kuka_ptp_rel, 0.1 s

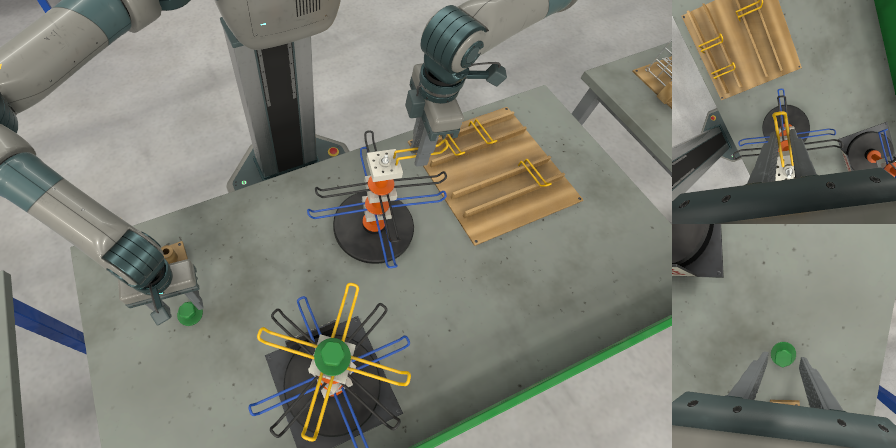R joints 91 60 -110 95 -92 70 -138, 592 -445 50, 0 0 -100, -12 -99 0, 57. L joints 103 28 -92 104 -78 92 153, 570 95 277, 0 0 -100, 97 -23 0, 21. Torso joints 723. Base. Camera 975 -267 944, -43 20 -88, 40 92 1

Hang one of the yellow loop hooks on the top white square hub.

L: PTP_REL {A1 -0.20, A2 0.02, A3 -0.10, A4 0.11, A5 -0.22, A6 -0.16, A7 0.06}
L: GRIP(0.0)
